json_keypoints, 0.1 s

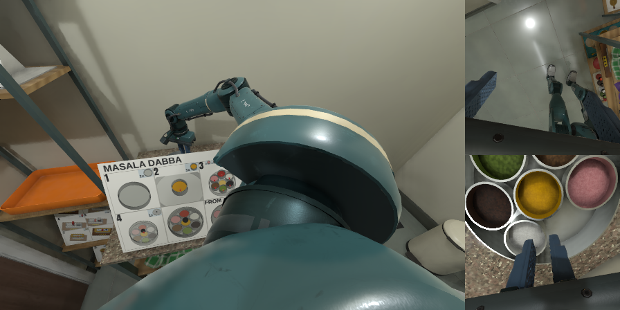R 503 -515 913, 1 -1 -100, 99 11 1, 19. L 439 330 1263, 0 0 -100, 0 -100 0, 110. Base. Head -66 43. Camera 63 -76 1440, 30 -67 -68, -91 -41 0
{"right": {"points": [501.9, -513.8, 1033.4, 484.2, -517.0, 913.2, 522.7, -512.8, 913.6]}, "left": {"points": [439.1, 330.0, 1383.0, 439.3, 265.0, 1263.1, 439.1, 395.0, 1263.0]}, "base": [0.0, 0.0, 0.000], "head": [-1.152, 0.750]}

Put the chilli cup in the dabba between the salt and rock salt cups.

{"right": {"points": [476.0, -522.3, 1052.4, 455.8, -526.6, 932.2, 498.5, -518.1, 932.6]}, "left": {"points": [438.9, 330.0, 1383.1, 439.0, 265.0, 1263.2, 438.8, 395.0, 1263.1]}, "base": [-0.1, -0.1, 0.000], "head": [-1.149, 0.750]}
